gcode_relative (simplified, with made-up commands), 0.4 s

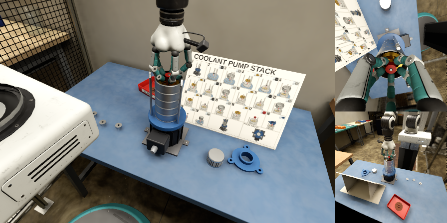R 459 -88 295, 0 0 -100, -43 90 0, 31, tips 0 -23 146, 22 -7 147, 14 18 146, -14 19 147, -22 -7 146. Base. Camera 34 -304 584, 66 33 -68, 48 -88 3

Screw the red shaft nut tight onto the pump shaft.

G91 G1 X-0.4 Y-0.1 Z0.3 A0.0 B0.2 C33.0 S30.8
